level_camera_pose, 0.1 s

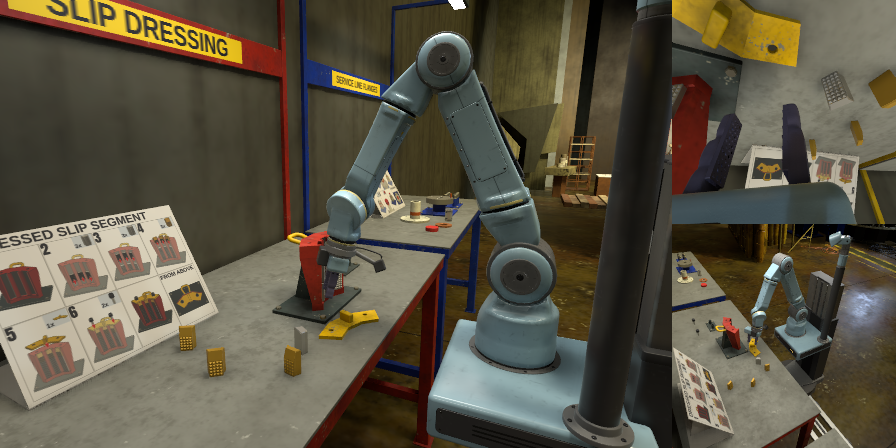R -15 337 838, -24 97 -3, 12 0 -99, 40. Base. Camera 440, 0 22 98, 100 0 0
R496584459476597497512500401040 B500500500

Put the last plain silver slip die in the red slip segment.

R491588449478597490540500408040
